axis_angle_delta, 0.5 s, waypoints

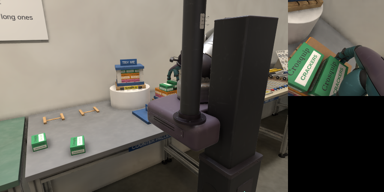R 608 -349 989, 1 -1 -100, 100 -2 1, 82, tips 15 -3 125, 24 94 126, 6 94 126, -10 43 56, -22 42 51. Base. Camera -393 491 1275, 83 -48 -29, -51 -86 -3

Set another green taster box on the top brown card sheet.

position: 0.0 0.4 -0.3; gripper: 6.7; thumb: 0.0 1.1 0.1; index: 0.0 -0.6 0.1; middle: 0.0 -0.6 0.0; ring: 0.0 0.0 0.0; little: 0.1 -0.1 0.0
base: 0.0 0.0 0.0
